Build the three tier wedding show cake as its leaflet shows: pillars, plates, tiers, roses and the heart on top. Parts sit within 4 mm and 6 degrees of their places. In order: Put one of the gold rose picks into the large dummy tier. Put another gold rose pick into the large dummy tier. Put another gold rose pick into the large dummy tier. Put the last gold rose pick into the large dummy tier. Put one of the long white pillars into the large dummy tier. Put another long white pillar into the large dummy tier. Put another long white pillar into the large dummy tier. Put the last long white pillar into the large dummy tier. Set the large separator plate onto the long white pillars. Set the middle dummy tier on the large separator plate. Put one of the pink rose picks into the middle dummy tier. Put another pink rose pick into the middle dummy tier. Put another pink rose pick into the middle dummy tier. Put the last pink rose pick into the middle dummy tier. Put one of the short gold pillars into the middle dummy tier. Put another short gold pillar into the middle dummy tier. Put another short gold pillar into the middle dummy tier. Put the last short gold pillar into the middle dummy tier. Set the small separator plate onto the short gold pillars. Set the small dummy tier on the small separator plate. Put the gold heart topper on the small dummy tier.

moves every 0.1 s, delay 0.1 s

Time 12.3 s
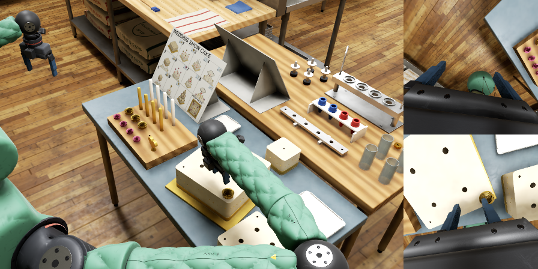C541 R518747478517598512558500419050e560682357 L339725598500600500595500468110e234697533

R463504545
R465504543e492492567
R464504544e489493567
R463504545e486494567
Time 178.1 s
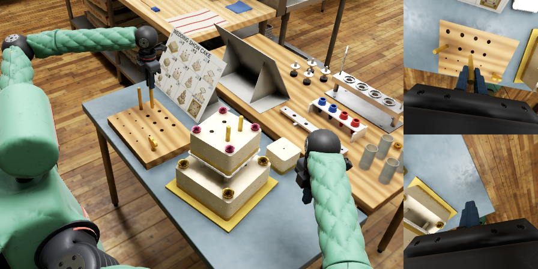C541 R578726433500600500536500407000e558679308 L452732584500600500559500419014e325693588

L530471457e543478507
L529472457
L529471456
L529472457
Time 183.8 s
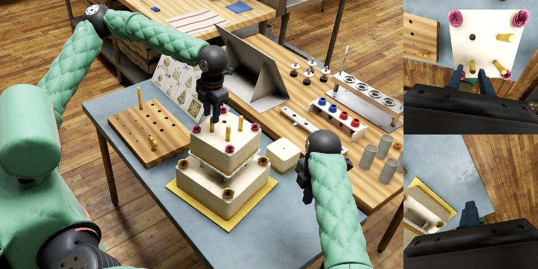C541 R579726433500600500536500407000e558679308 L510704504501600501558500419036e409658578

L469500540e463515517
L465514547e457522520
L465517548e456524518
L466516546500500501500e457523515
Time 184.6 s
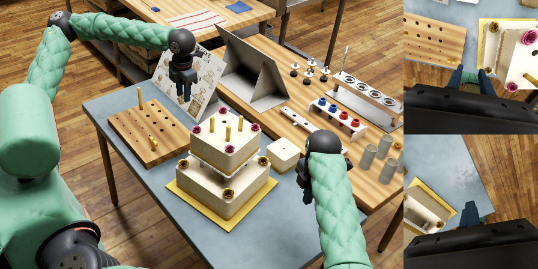C541 R579726433500600500536500407000e558679308 L484711539500600500558500419036e372669589

L466516547500500500500
L466516546
L466516545e460520500
L465516545e460518498
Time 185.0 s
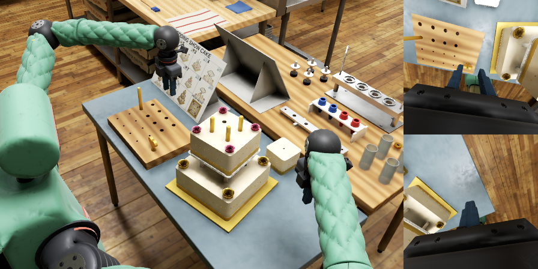C541 R578726433500600500536500407000e558679308 L471719558501600500558500419036e352680591

L466515545e462519497
L467516545e466519496
L467516545e468519495
L466516546e470518494
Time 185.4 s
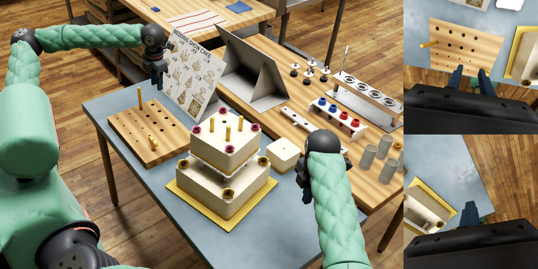C541 R578726433500600500536500407000e558679308 L455727579501600500558500419036e330689589

L466516546e471515493
L467516545e474514493
L467517544e477514493
L469521541e479511493
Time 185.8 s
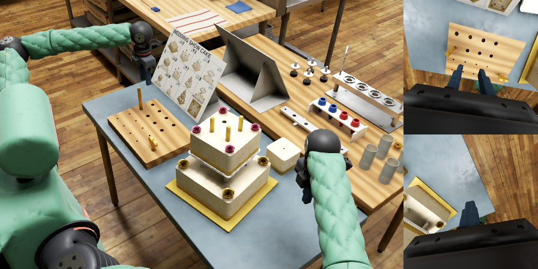C541 R578726433500600500536500407000e558679308 L443733596501600500558500419036e320694586

L474526534
L483527522
L491525510
L498513502
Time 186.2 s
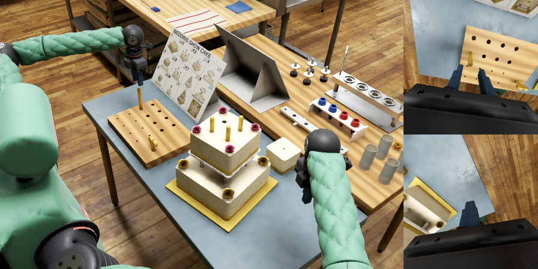C541 R578726433500600500536500407000e558679308 L434744608501600500558500419036e310699583

L500504499
L500498498500500500500
hold
L500499499
L500507499
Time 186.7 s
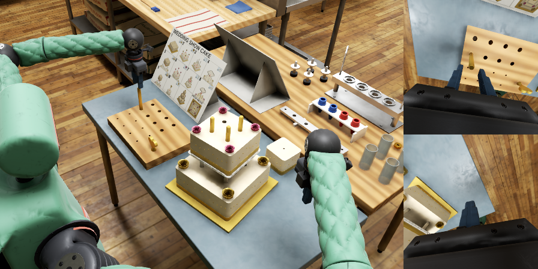C541 R578726433500600500536500407000e558679308 L434747609500600500558500419036e310700583

L501517498
L500524498
L500526498
L499520499
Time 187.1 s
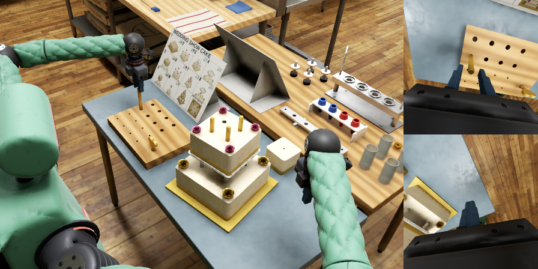C541 R578726433500600500536500407000e558679308 L434753609500600500558500419036e310701583

L499515499
L500506499
hold
hold
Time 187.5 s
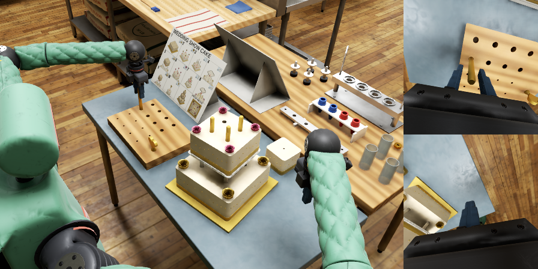C541 R578726433500600500536500407000e558679308 L434760609500600500558500419036e310703583

L499498498500500500464
hold
hold
L500498499
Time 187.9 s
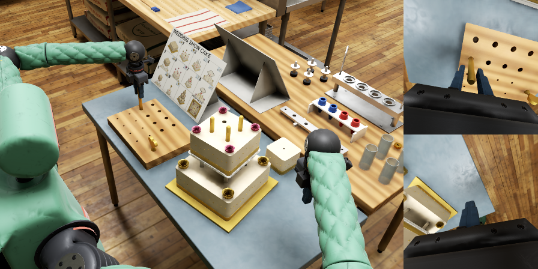C541 R578726433500600500536500407000e558679308 L434760609500600500558500419014e310703583

hold
hold
L500496499
L500486499
L500473498
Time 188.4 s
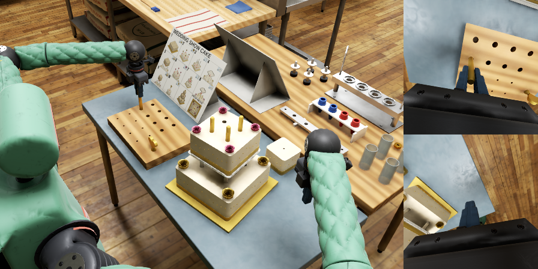C541 R578726433500600500536500407000e558679308 L434760609500600500558500419014e310703583

L503458495
L507449491e514487505
L517452481e521484508
L527459470e531483511
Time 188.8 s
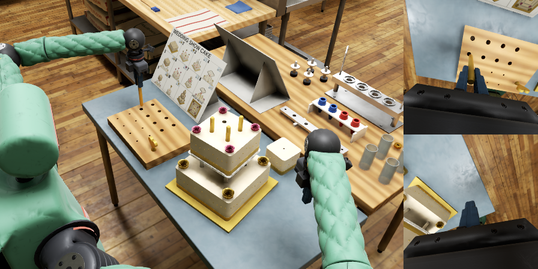C541 R578726433500600500536500407000e558679308 L437741605501600500558500419014e313698584

L533468463e536482512
L535471462
L535472461
L534472461
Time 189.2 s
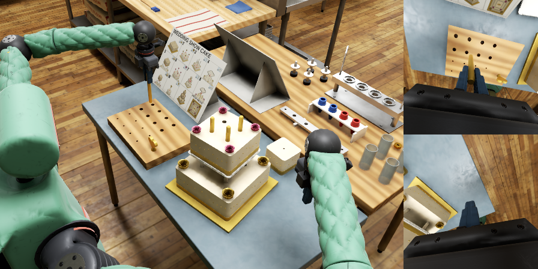C541 R578726433500600500536500407000e558679308 L449731593500600500558500419014e322693587

L534471460
L534472461e545479507
L535472461e547476505
L535472461e548476503
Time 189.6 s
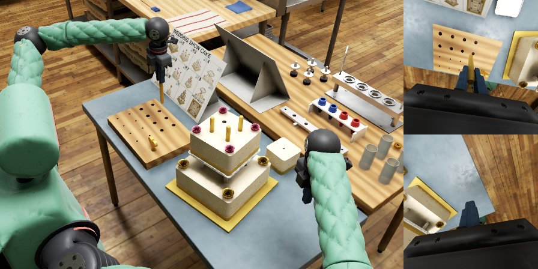C541 R578726433500600500536500407000e558679308 L464720577500600500558500419014e338686590

L535471460
L534472461
L534473462
L534473462e550478496
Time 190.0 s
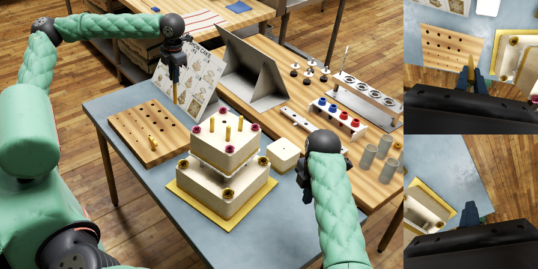C541 R578726433500600500536500407000e558679308 L480707559500600500558500419014e360674591

L534473462e549475493
L534471461
L534472462
L534472462
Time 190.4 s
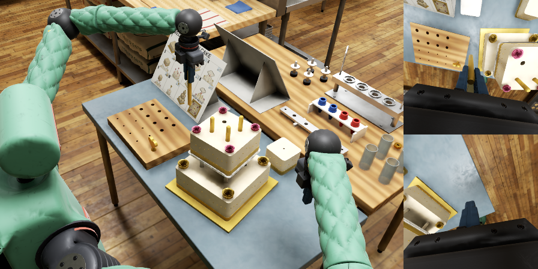C541 R578726433500600500536500407000e558679308 L495696544500600500558500419014e378664587

L533473462e550478484
L533473462e549477482
L533472462e549478480
L533474463e548482479
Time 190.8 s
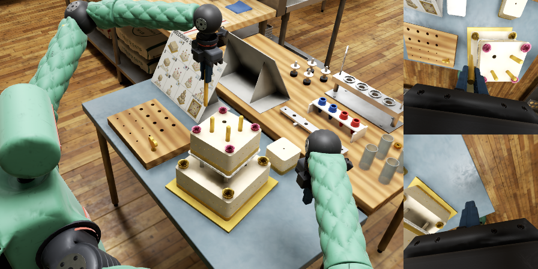C541 R579726433500600500536500407000e558679308 L508687530500600500558500419014e392657582

L533483463e547487479
L529497468e542494482
L518511479
L507518491
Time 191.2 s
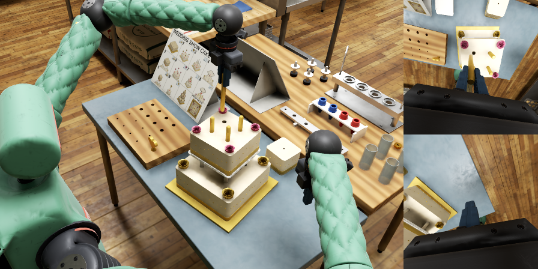C541 R579726433500600500536500407000e558679308 L521682516500600500558500419014e409650574

L499514499
hold
hold
L499498499
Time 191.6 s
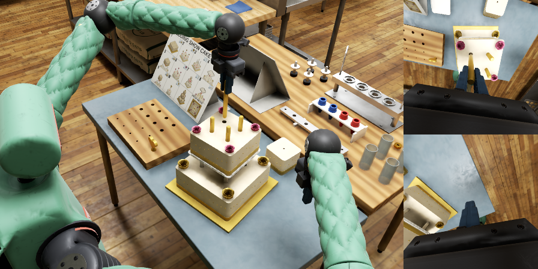C541 R578726433500600500536500407000e558679308 L522687515500600500558500419014e412652574

hold
hold
L498506501
L497512501501500500500
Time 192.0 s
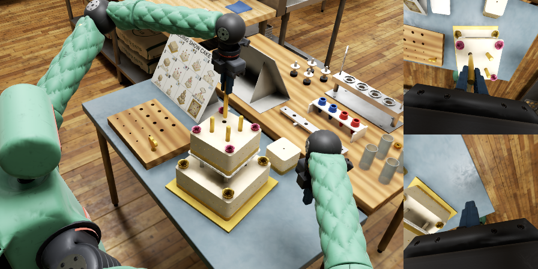C541 R579726433500600500536500407000e558679308 L522687514500600500558500419014e412652574

L497515500
L498512500
L499513500
L499517500
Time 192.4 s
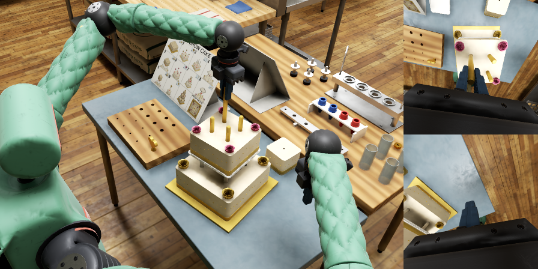C541 R579726433500600500536500407000e558679308 L522694515500600501558501419014e412654575

L498526500e505512503
L498535501
L498535501
L498531500
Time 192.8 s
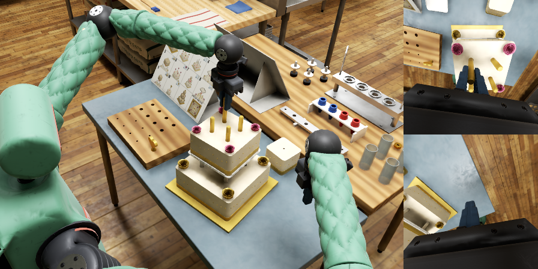C541 R578726433500600500536500407000e558679308 L522706515500600501558501419014e412658577

L498523500
L499516500
hold
L498501499
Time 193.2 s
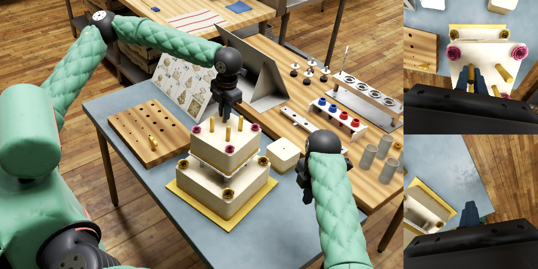C541 R579726433500600500536500407000e558679308 L522715515500600501558501419014e413664579

hold
L498499500
L499499501500500500522
hold
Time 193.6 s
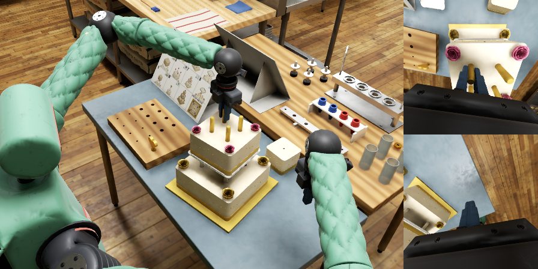C541 R578726433500600500536500407000e558679308 L522715515500600501558501419014e413664579

hold
hold
hold
L498491500e504497497
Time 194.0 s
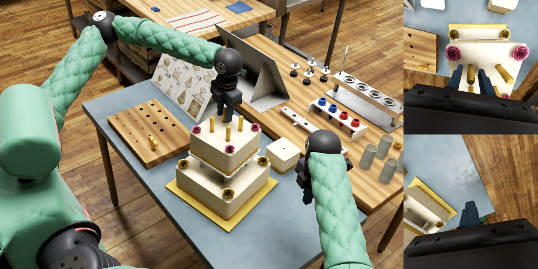C541 R579726433500600500536500407000e558679308 L522715515500600501558501419036e413664579

L498479500e503492496
L499465502e503488494
L500454506500500500497e503485493
L503468518500499500500e501494497
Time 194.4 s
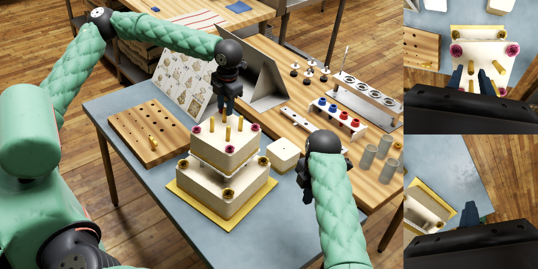C541 R578726433500600500536500407000e558679308 L522706515500600501558501419036e412660577

L506496533500498500500e499508504
L508524542500498500497e499521509
L509536544500498500495e499525510
L508539541500498500500e501526509
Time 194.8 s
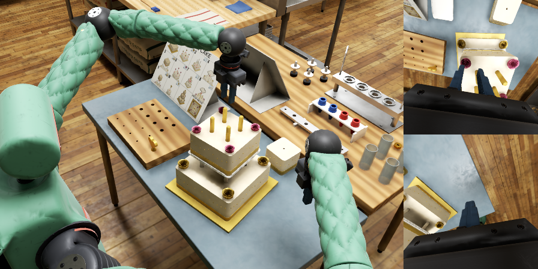C541 R579726433500600500536500407000e558679308 L526708530500600501560501420028e410663580

L508539539500498499497e501526508
L508538538500498499500e503525507
L508539539500498499500e504525506
L508538539500498500500e505524505
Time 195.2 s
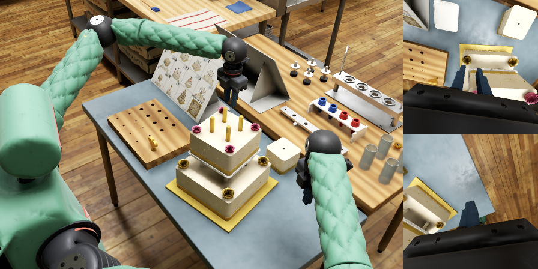C541 R578726433500600500536500407000e558679308 L529723544500600500562500422025e408670582

L508539540500498500495e506525504
L508538539501498499500e508524503
L508539538501498499496e509524502
L507539536500498500500e510524501
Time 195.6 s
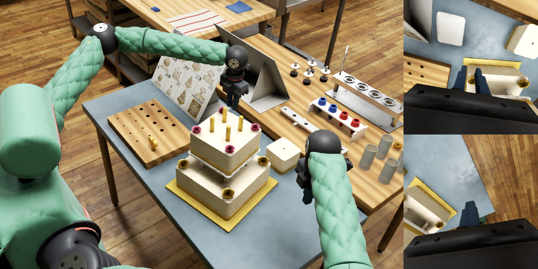C541 R579726433500600500536500407000e558679308 L534741563500600500565500424016e408681585

L506542534500497500500e511527501
L506546530e512526500
L505550525
L503552518
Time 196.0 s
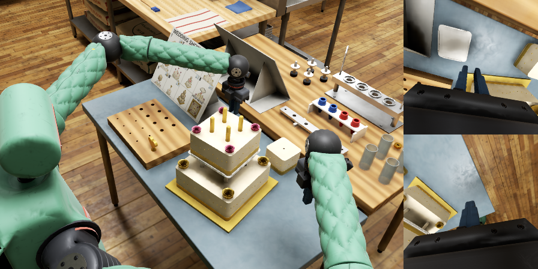C541 R578726433500600500536500407000e558679308 L536758574500600500567500426016e410687586

L502550512
L500544507e511526498
L500534503e510518497
L499519501
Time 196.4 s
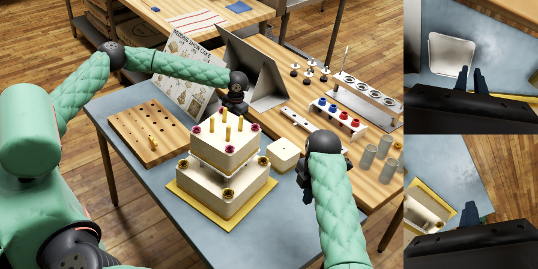C541 R579726433500600500536500407000e558679307 L537778579500600500567500426016e412698586

hold
hold
hold
L499500500
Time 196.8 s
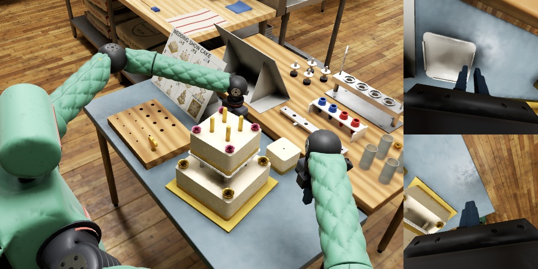C541 R578726433500600500536500407000e558679307 L537781579500600500567500426016e413700586

L499504500
L499508500
L498509501
L498508500
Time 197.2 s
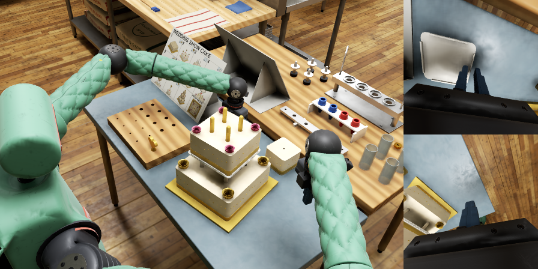C541 R579726433500600500536500407000e558679308 L537784579500600500567500426016e413701586

L499504500
hold
hold
L498499500500500500484
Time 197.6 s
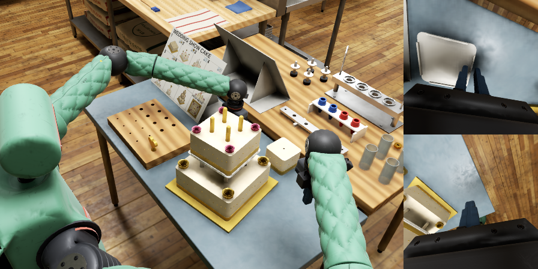C541 R578726433500600500536500407000e558679308 L537786579500600500567500426016e413702586

hold
hold
hold
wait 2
L499487500
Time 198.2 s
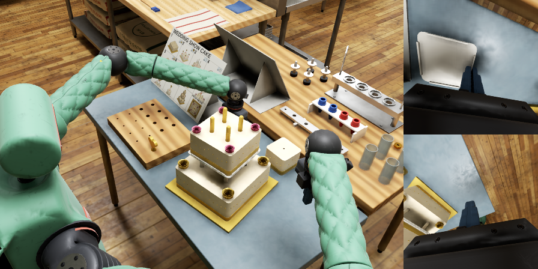C541 R579726433500600500536500407000e558679308 L537786579500600500567500426003e413702586

L499473500e504492498
L499457500e502484498
L498449500e504480497
L499444500e504479496
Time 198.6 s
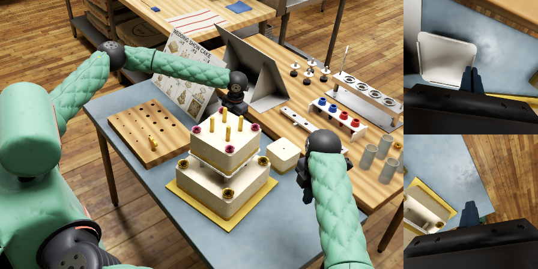C541 R578726433500600500536500407000e558679307 L537771579500600500567500426003e411695586

L499441500e504479496
L499441499e505478495
L499444497e505481495
L499444491e506481494
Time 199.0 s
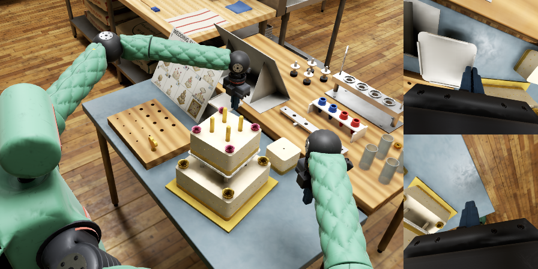C541 R578726433500600500536500407000e558679308 L537748579500600500567500426003e410685585

L498445485e508480493
L497448477500499500500e508481493
L497450470500498500500e509480492
L497457464500498500500e511481491
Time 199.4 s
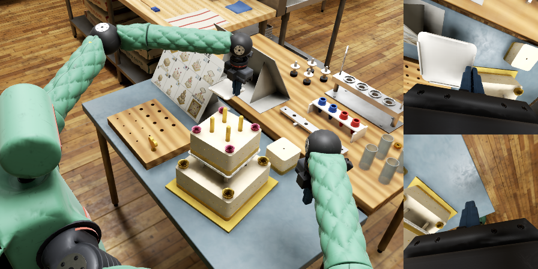C541 R579726433500600500536500407000e558679308 L537730572500600500568500426003e410678584

L497461458499498500500e512482490
L497465455499498500500
L496467454500498500500
L496468453500498500500
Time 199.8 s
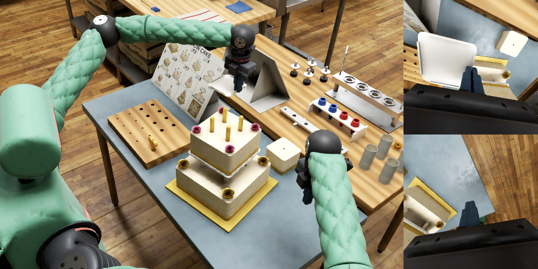C541 R579726433500600500536500407000e558679308 L536714555500600500570500428003e411669581

L496468452500498500500e516483488
L496468452500498500500e517481486
L496468453500498500500e518484486
L495468453499498500500e518484485
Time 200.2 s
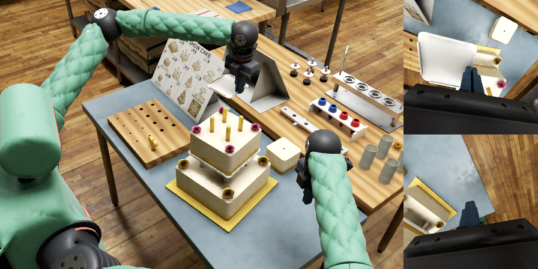C541 R579726433500600500536500407000e558679308 L535702535500600501572500430003e415661577

L496468453e519483484
L496468454500498500500e519482482
L496470453500498500500e521483481
L496474451500497500500e521484480
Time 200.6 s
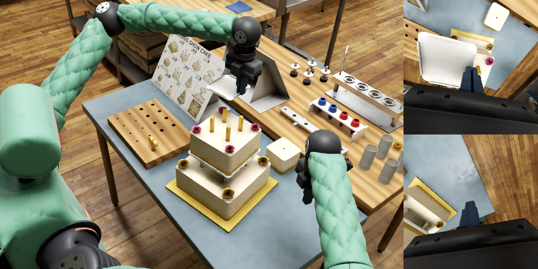C541 R578726433500600500536500407000e558679308 L534690516500600501574500432003e420652570

L496483450500497500500e522487481
L496506458e521499487
L496526470e518510495
L497534484e514516501
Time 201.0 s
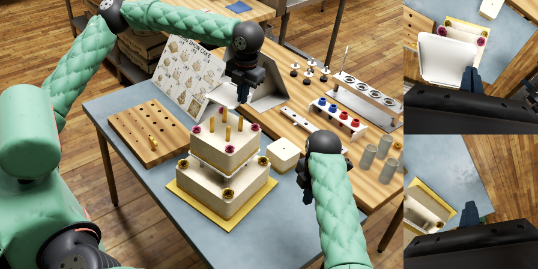C541 R578726432500600500536500407000e558679308 L534687497500600501576500435003e426646564

L498526495499500500500e510514502
L498514500
hold
hold
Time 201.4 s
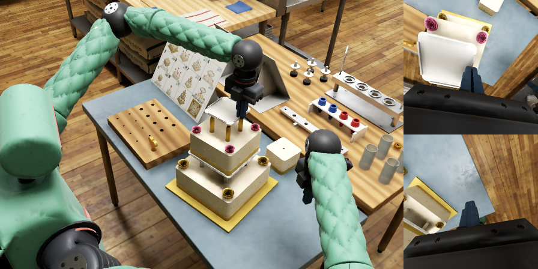C541 R579726433500600500536500407000e558679308 L533697494500600500576500435003e428650565

hold
hold
hold
L497505501
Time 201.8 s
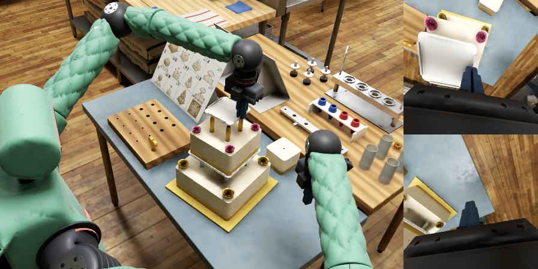C541 R579726433500600500536500407000e558679308 L533697494500600500576500435003e428650565

L496510501
L497511501
L498508500
L498507499
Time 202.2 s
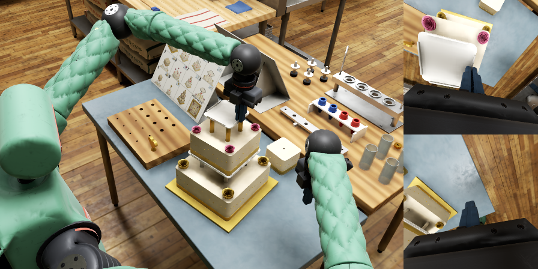C541 R578726433500600500536500407000e558679308 L533701494500600500576500435003e428652566

L498506500
L499503500
hold
L498499500
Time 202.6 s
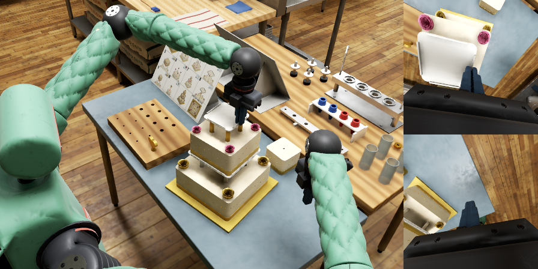C541 R578726433500600500536500407000e558679308 L533703494500600500576500435003e429653566

hold
hold
hold
R499500512500499500510 L499499500500500500514
R500503526500498500519 L499497500
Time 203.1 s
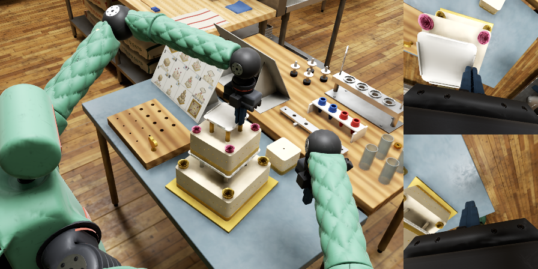C541 R578726433500600500536500407000e558679308 L533703494500600500576500435003e429653566

R501506541499497500500 L498488502
R502508551500496499532e516493552 L495478505
R501508556500495499500 L487474516e488494504
R501507556500495499537 L477479528e476498512
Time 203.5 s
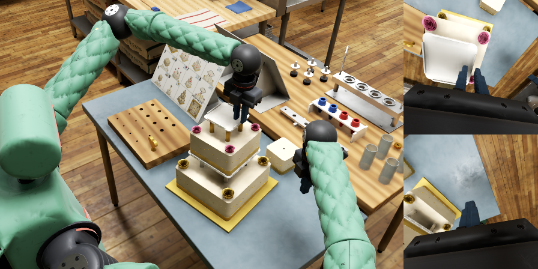C541 R580729450500600500540500408019e564675328 L532698495500600500576500435017e426651567

R501507557500495500500 L470489539e469506519
R501508557501495500512 L468500542500499500500e466513522
R502509558501495500500 L467505545e463515523
R503509556501496499513 L467507544e464516521
